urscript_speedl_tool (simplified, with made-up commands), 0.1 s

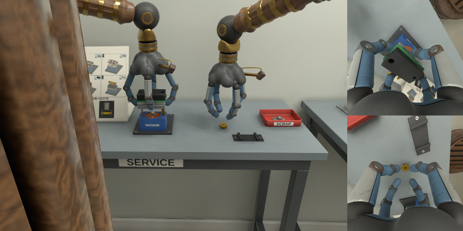R 173 397 866, 0 100 0, -93 0 -38, 43, tips 0 -31 179, 31 0 179, 0 32 179, -31 0 179. L -84 353 867, 0 100 6, -4 6 -100, 50, tips 0 34 178, 54 1 178, 0 -36 178, -55 1 178. Base. Camera 465, -1 43 90, 100 2 0

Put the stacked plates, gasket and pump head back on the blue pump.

right: speedl(in_tool([0.000, 0.000, 0.000, 0.00, 0.00, 0.00]), a=5)
right: rq_move(199)
right: set_thumb([0.000, 0.000, 0.000])
right: set_index([0.000, 0.000, 0.000])
right: set_middle([0.000, 0.000, 0.000])
right: set_ring([0.000, 0.000, 0.000])
left: speedl(in_tool([0.000, 0.000, 0.000, 0.00, 0.00, 0.00]), a=5)
left: rq_move(210)
left: set_thumb([0.000, 0.000, 0.000])
left: set_index([0.000, 0.000, 0.000])
left: set_middle([0.000, 0.000, 0.000])
left: set_ring([0.000, 0.000, 0.000])
set_base([0.000, 0.000, 0.00])
